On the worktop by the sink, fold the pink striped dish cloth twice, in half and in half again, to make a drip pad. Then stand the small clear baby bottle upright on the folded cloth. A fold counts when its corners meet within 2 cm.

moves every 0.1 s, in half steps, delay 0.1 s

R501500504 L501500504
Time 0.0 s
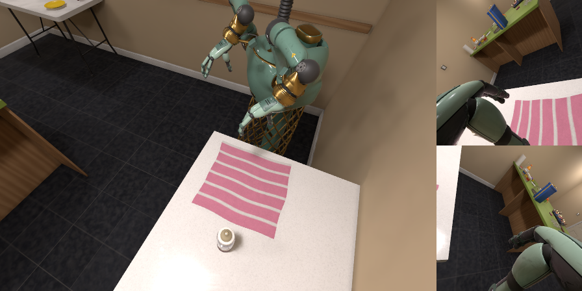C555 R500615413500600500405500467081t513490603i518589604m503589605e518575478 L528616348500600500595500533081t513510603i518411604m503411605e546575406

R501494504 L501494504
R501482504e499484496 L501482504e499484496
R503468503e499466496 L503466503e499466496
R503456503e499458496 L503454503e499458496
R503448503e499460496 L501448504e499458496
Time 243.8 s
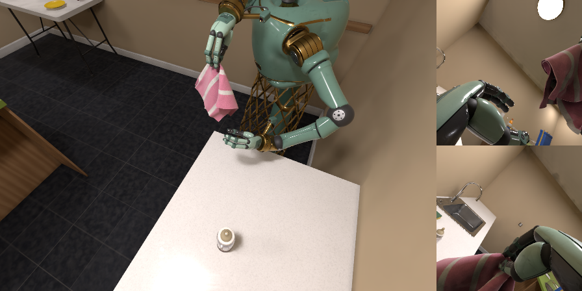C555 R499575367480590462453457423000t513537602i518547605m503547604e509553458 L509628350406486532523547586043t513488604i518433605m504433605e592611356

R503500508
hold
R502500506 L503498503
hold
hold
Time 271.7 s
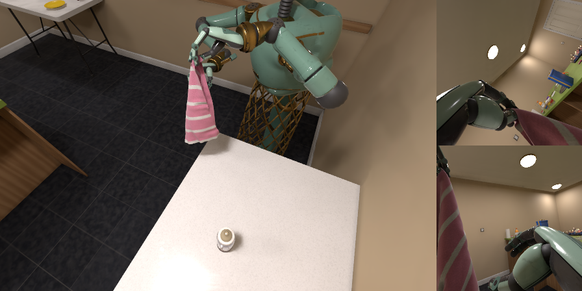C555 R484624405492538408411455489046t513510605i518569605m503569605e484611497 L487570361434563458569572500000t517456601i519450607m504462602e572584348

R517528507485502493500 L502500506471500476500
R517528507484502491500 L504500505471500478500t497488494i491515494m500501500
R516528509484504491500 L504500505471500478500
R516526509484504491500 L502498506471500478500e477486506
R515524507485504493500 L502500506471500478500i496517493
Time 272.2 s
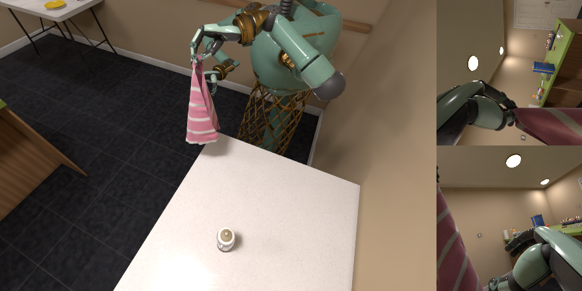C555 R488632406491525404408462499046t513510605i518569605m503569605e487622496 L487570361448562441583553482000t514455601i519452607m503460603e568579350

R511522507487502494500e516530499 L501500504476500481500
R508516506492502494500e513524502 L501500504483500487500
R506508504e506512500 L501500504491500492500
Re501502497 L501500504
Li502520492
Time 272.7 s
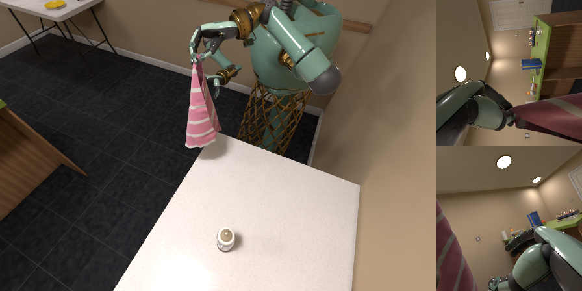C555 R490636407490518402406466504046t513510605i518569605m503569605e491629496 L488570361456558431589538475000t513454601i514449607m503460604e564576351

R501500504498500501500
hold
hold
hold
hold
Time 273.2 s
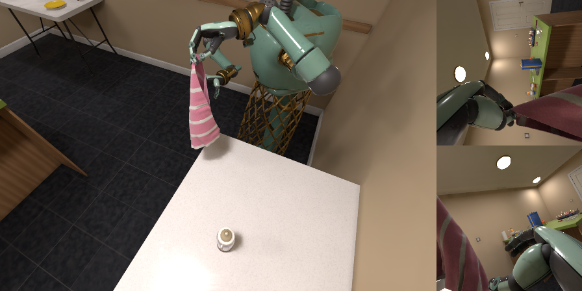C555 R490636407490517402406466504046t513510605i518569605m503569605e491629496 L488570361456558431589538475000t514454601i515450607m503460604e564576351

R500500500
hold
hold
hold
hold
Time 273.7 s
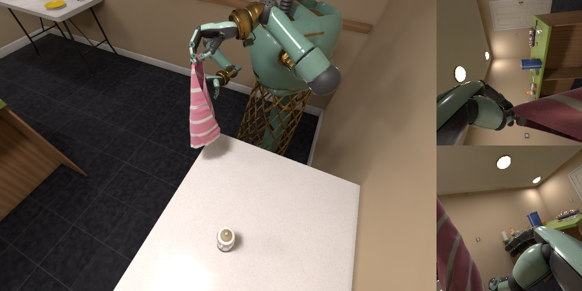C555 R490636407490517402406466504046t513510605i518569605m503569605e491629496 L488570361456558431589538475000t514454601i515450607m503460604e564576351

hold
hold
hold
hold
hold
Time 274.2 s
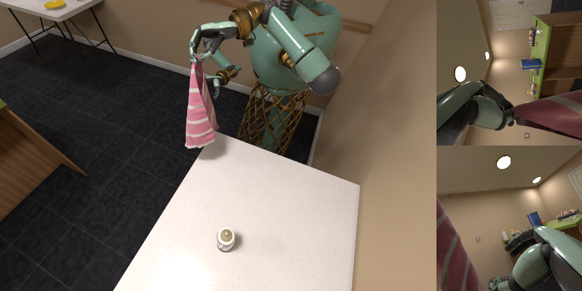C555 R490636407490517402406466504046t513510605i518569605m503569605e491629496 L488570361456558431589538475000t514454601i515450607m503460604e564576351

hold
hold
hold
hold
hold
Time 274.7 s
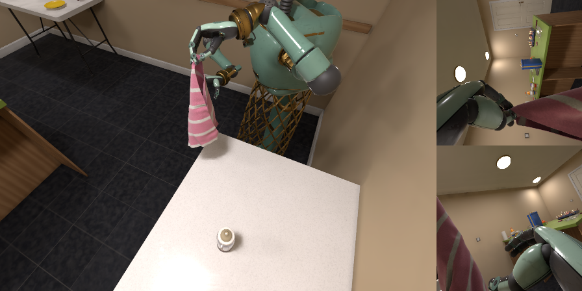C555 R490636407490517402406466504046t513510605i518569605m503569605e491629496 L488570361456558431589538475000t514454601i515450607m503460604e564576351

hold
hold
hold
hold
hold
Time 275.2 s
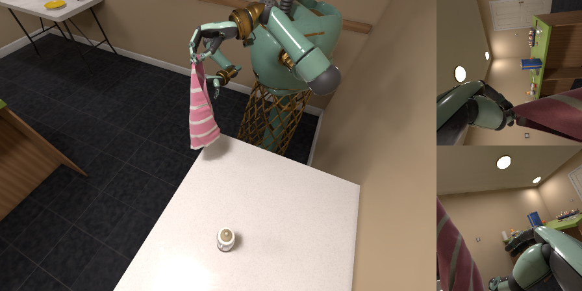C555 R490636407490517402406466504046t513510605i518569605m503569605e491629496 L488570361456558431589538475000t514454601i515450607m503460604e564576351

hold
hold
hold
hold
hold
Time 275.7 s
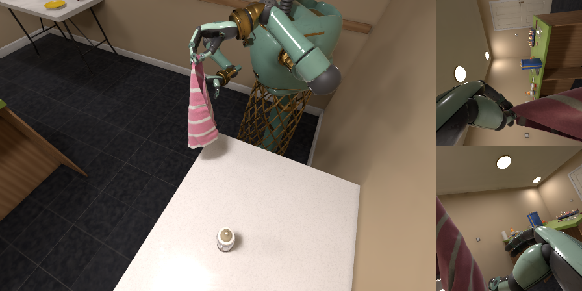C555 R490636407490517402406466504046t513510605i518569605m503569605e491629496 L488570361456558431589538475000t514454601i515450607m503460604e564576351

hold
hold
hold
hold
hold
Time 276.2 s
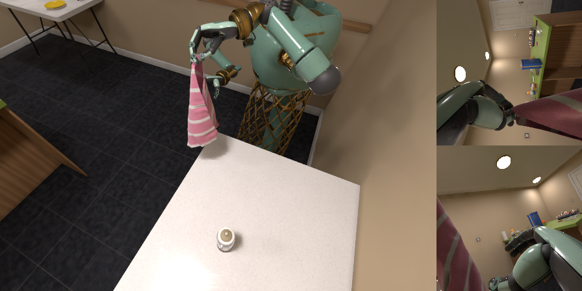C555 R490636407490517402406466504046t513510605i518569605m503569605e491629496 L488570361456558431589538475000t514454601i515450607m503460604e564576351

hold
hold
hold
hold
hold
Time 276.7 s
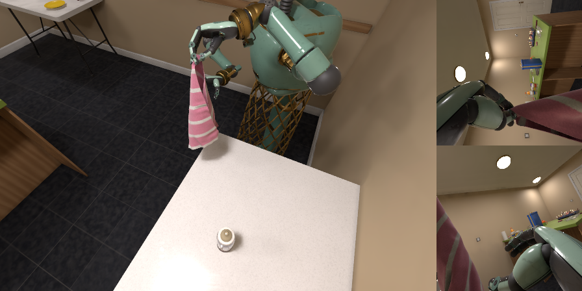C555 R490636407490517402406466504046t513510605i518569605m503569605e491629496 L488570361456558431589538475000t514454601i515450607m503460604e564576351

hold
hold
hold
hold
hold
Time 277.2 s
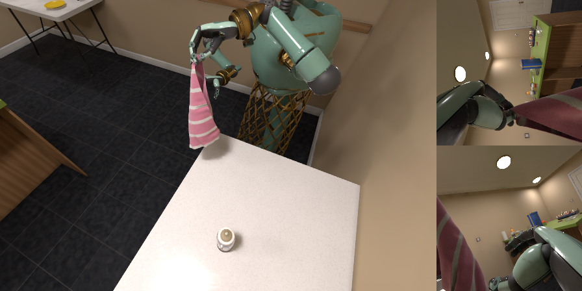C555 R490636407490517402406466504046t513510605i518569605m503569605e491629496 L488570361456558431589538475000t514454601i515450607m503460604e564576351

hold
hold
hold
hold
hold
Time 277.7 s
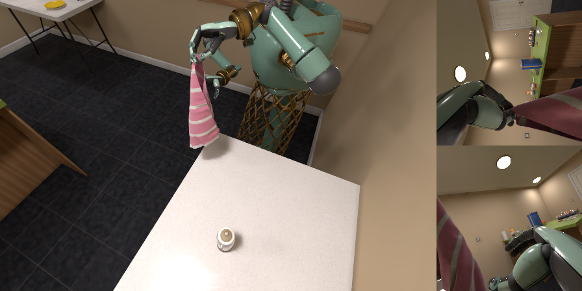C555 R490636407490517402406466504046t513510605i518569605m503569605e491629496 L488570361456558431589538475000t514454601i515450607m503460604e564576351

hold
hold
hold
hold
hold
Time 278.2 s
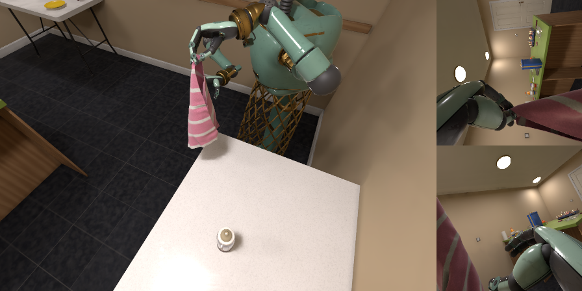C555 R490636407490517402406466504046t513510605i518569605m503569605e491629496 L488570361456558431589538475000t514454601i515450607m503460604e564576351

hold
hold
hold
hold
hold
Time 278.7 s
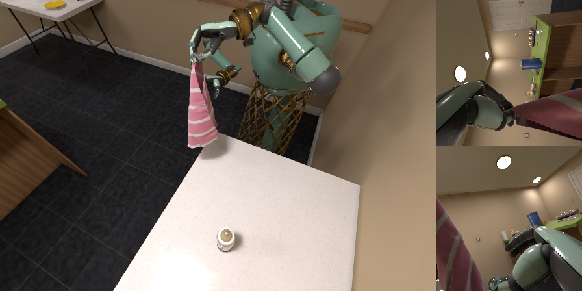C555 R490636407490517402406466504046t513510605i518569605m503569605e491629496 L488570361456558431589538475000t514454601i515450607m503460604e564576351

hold
hold
hold
hold
hold
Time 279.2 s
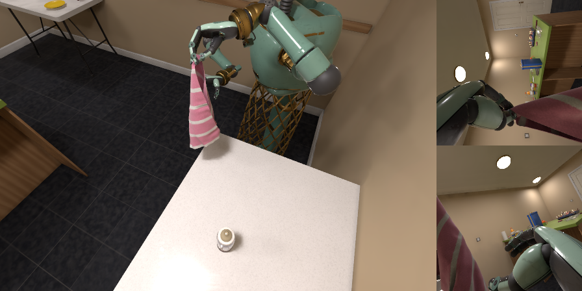C555 R490636407490517402406466504046t513510605i518569605m503569605e491629496 L488570361456558431589538475000t514454601i515450607m503460604e564576351

hold
hold
hold
hold
hold
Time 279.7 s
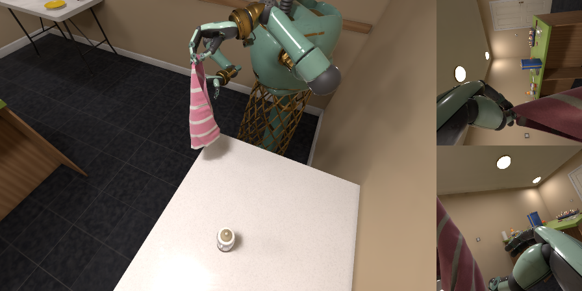C555 R490636407490517402406466504046t513510605i518569605m503569605e491629496 L488570361456558431589538475000t514454601i515450607m503460604e564576351

hold
hold
hold
hold
hold
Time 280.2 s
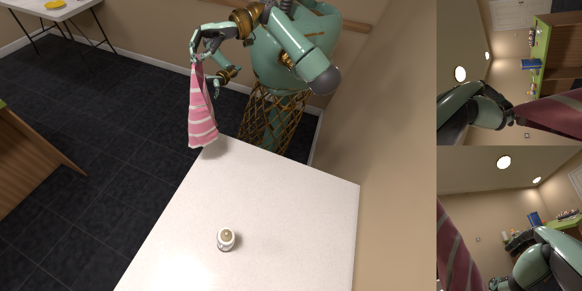C555 R490636407490517402406466504046t513510605i518569605m503569605e491629496 L488570361456558431589538475000t514454601i515450607m503460604e564576351

hold
hold
hold
hold
hold
hold
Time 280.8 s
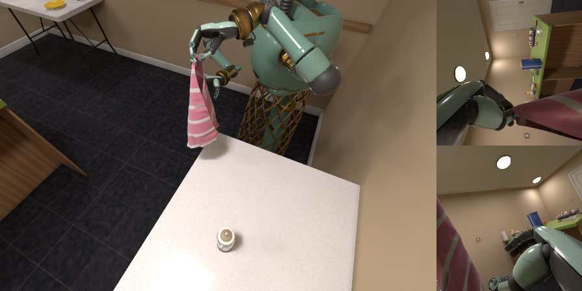C555 R490636407490517402406466504046t513510605i518569605m503569605e491629496 L488570361456558431589538475000t514454601i515450607m503460604e564576351

hold
hold
hold
hold
hold
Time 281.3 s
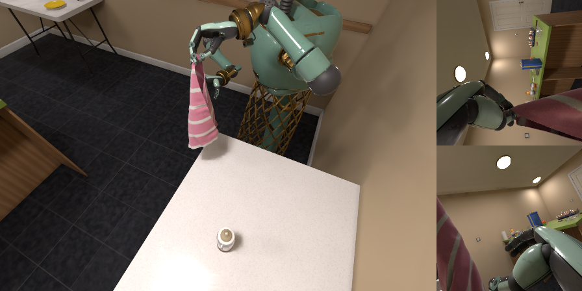C555 R490636407490517402406466504046t513510605i518569605m503569605e491629496 L488570361456558431589538475000t514454601i515450607m503460604e564576351

hold
hold
hold
hold
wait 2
R503500501t500502500i500499500 L502498506499492504500
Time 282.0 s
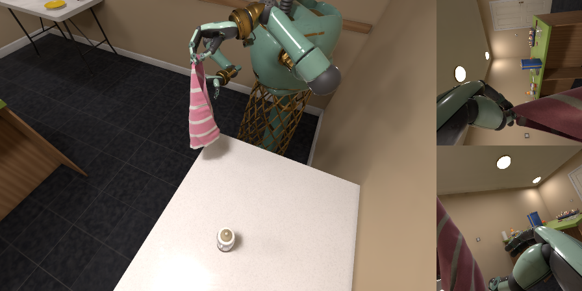C555 R490636407490517402406466504046t513510605i518569605m503569605e491629496 L488570361456558431589538475000t514454601i515450607m503460604e564576351

R506502500499502498500t500507500i500496500m500498500 L504498507499484511500
R509502501t500503500i500497500m500497500 L504500507500476513500
R509502501497502499500t500506500i500496500 L504500507503470514500
R508504499497502499500t500499500i500499500m500498500 L505498509503468516500
R508504499497502497500 L505498509501468516500
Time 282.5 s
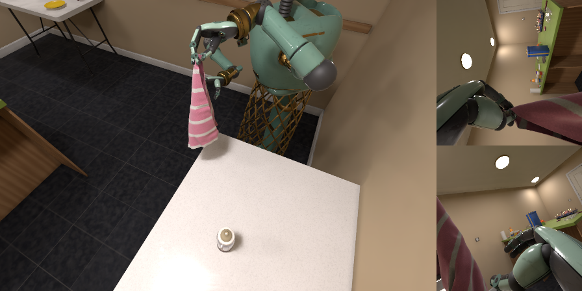C555 R491636406489516402406467506038t513515605i518565605m503566605e492631494 L488570361465555424588547494000t513455601i515449607m503459604e559572354

R511502501497502497500 L505498509501468516500
R511502501497504499500 L505500509504470518500
R510504499497504499500 L505498509502470518500e469476527
R510504499497502499500 L504498507501468516500e471470533
R508502499497502499500 L504498507501468516500e473468539
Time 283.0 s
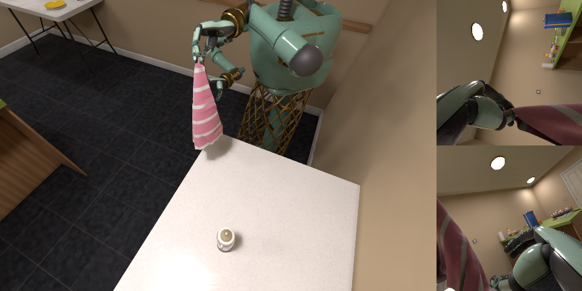C555 R493637405486514402405469509039t512514605i518565605m503566605e494633492 L489570362478552418578560517000t514455601i515449607m503460604e552567359

R509502501497502499500 L503498508503468516500e482462546
R511504501497502497500 L504498507503468516500e490454556
R510504499497502497500 L506498506501468516500e491454560
R510502499497502499500 L506498506501468516500e487460561
R510502499497502499500 L504498507503468516500e483470563
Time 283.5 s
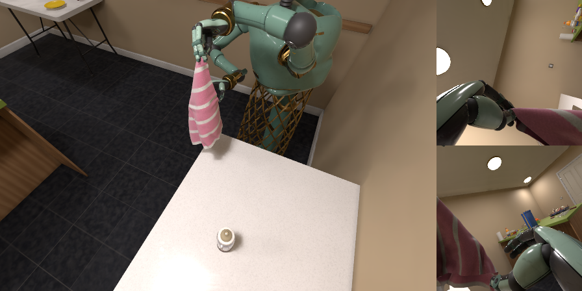C555 R495638405484512402405472512039t512513605i518565605m503566605e496635490 L491570363496552415560570540000t514455601i515449607m503460604e548556373

R508504499497502499500 L504498507503470516500e481480562
R508504499497504499500 L504498505503470516500e478486558
R510502499497504497500 L506498504501468516500e476492555
R510502499 L506498504501470516500e475498549
R506504500 L504498505503476514500
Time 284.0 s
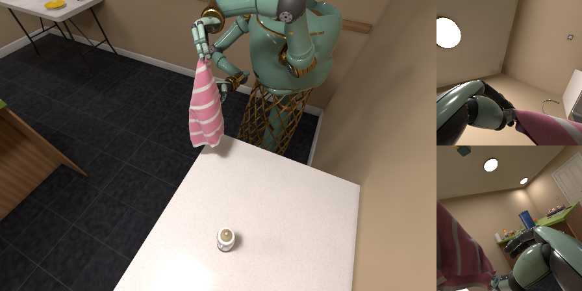C555 R497639404482510402405474515039t512513605i518565605m503566605e498637487 L492569364513555417534576556000t515455601i515450607m503460603e544550389

R506502500497502499500 L503498503501482510500
hold
R504500501500500500500 L505500502
hold
hold
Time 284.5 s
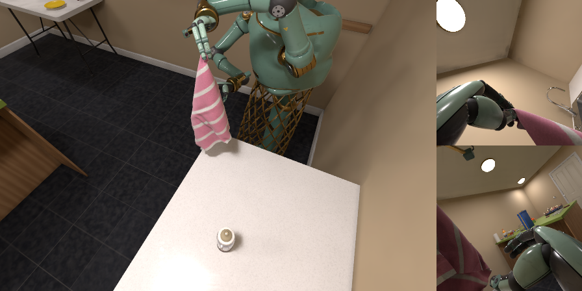C555 R498639403481509402405475516039t512513605i518565605m503566605e499638486 L492569365519557420520577560000t515455601i515450607m503461603e541550394

hold
L503500501500498500500
hold
hold
hold
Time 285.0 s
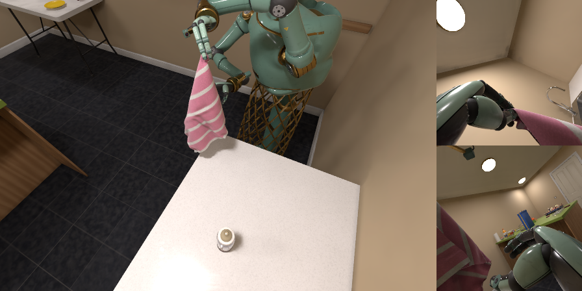C555 R498639403481509402405475516039t512513605i518565605m503566605e499638486 L493569365520557420520577560000t515455601i515450607m503461603e541550394

hold
hold
hold
hold
hold
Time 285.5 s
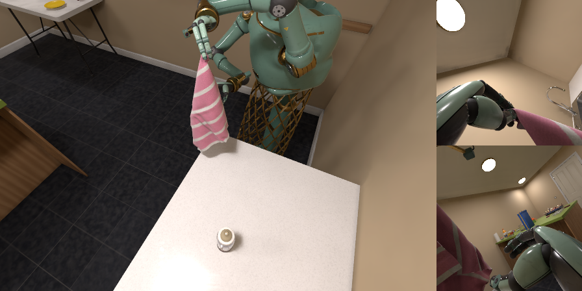C555 R498639403481509402405475516039t512513605i518565605m503566605e499638486 L493569365520557420520577560000t515455601i515450607m503461603e541550394

hold
hold
hold
hold
hold
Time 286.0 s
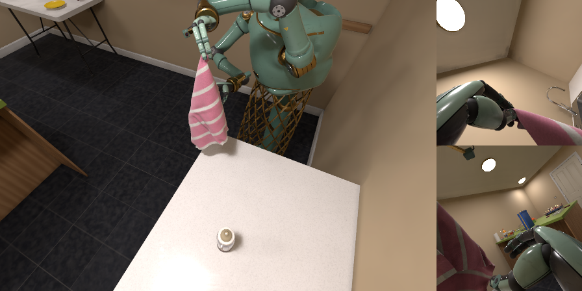C555 R498639403481509402405475516039t512513605i518565605m503566605e499638486 L493569365520557420520577560000t515455601i515450607m503461603e541550394

hold
hold
hold
hold
hold
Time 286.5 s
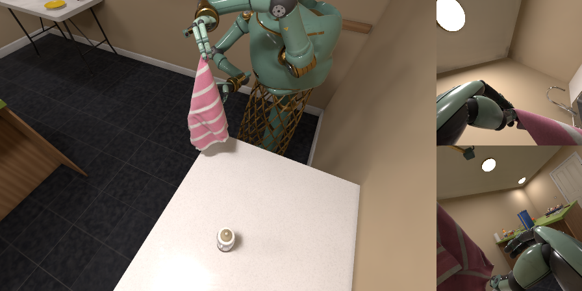C555 R498639403481509402405475516039t512513605i518565605m503566605e499638486 L493569365520557420520577560000t515455601i515450607m503461603e541550394

hold
hold
hold
hold
hold
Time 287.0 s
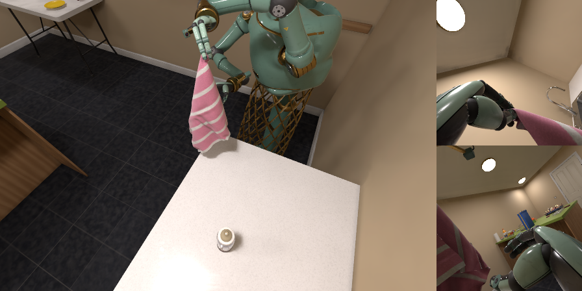C555 R498639403481509402405475516039t512513605i518565605m503566605e499638486 L493569365520557420520577560000t515455601i515450607m503461603e541550394

hold
hold
hold
hold
hold
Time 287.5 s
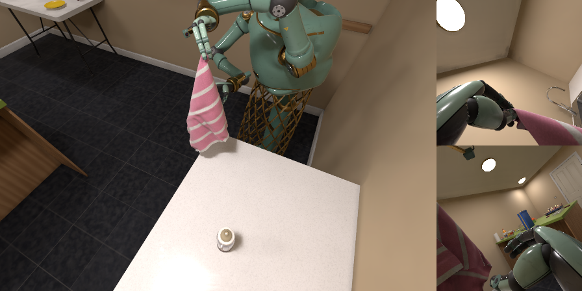C555 R498639403481509402405475516039t512513605i518565605m503566605e499638486 L493569365520557420520577560000t515455601i515450607m503461603e541550394

hold
hold
hold
hold
hold
